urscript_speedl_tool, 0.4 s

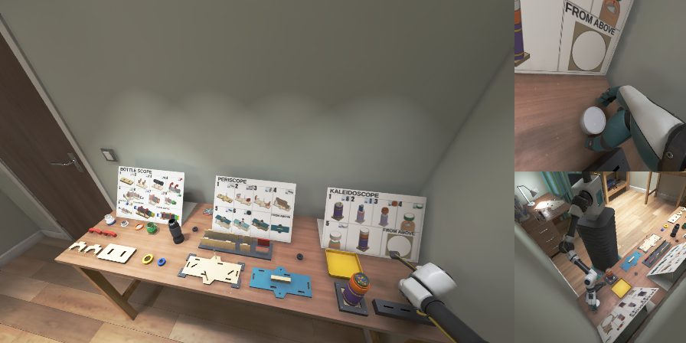R 598 740 329, 0 100 0, 82 0 57, 76, tips 15 1 124, 24 92 125, 7 92 126, -10 40 66, -22 39 60. Base. Camera 1573, 0 54 84, 100 0 0

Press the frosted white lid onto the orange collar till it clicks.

speedl(in_tool([0.002, -0.002, 0.022, 0.00, 0.00, 0.00]), a=5)
rq_move(52)
set_thumb([0.000, 0.000, 0.000])
set_index([0.000, 0.000, 0.000])
set_middle([0.000, 0.000, 0.000])
set_ring([0.000, 0.000, 0.000])
set_little([0.000, 0.000, 0.000])
set_base([0.000, 0.000, 0.000])
